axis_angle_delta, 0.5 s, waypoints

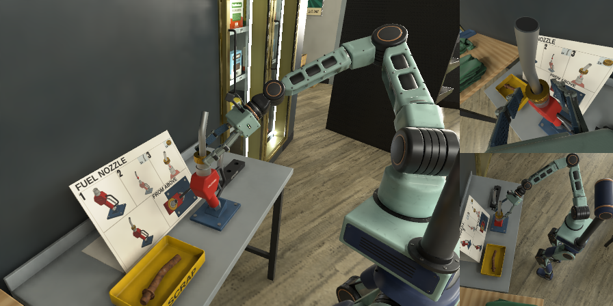R 521 264 287, 26 77 -59, 95 -31 1, 73. Camera -152 719 720, 68 -56 -47, -64 -77 0

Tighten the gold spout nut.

position: 0.8 0.0 -0.1; rotation: 0.01 0.01 1.00 43.2
